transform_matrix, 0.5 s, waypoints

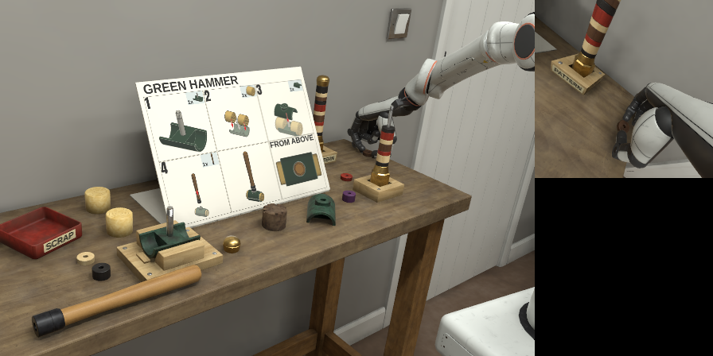R 798 -113 -1, 5 1 -100, 97 25 5, 12, tips 24 41 155, 25 88 157, 9 62 105, -14 57 94, -30 55 84. Base. Camera -366 848 561, 80 -44 -41, -45 -89 7
matrix: -0.252 0.966 0.048 0.798 0.968 0.252 0.007 -0.113 -0.006 0.048 -0.999 -0.001; gripper: 0.012; thumb: 0.024 0.041 0.155; index: 0.025 0.088 0.157; middle: 0.009 0.062 0.105; ring: -0.014 0.057 0.094; little: -0.030 0.055 0.084
base: 0.000 0.000 0.000

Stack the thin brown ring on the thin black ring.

matrix: -0.253 0.966 0.047 0.798 0.968 0.253 0.007 -0.113 -0.005 0.047 -0.999 -0.004; gripper: 0.000; thumb: 0.025 0.045 0.153; index: 0.025 0.084 0.155; middle: 0.009 0.062 0.096; ring: -0.014 0.057 0.086; little: -0.029 0.057 0.078
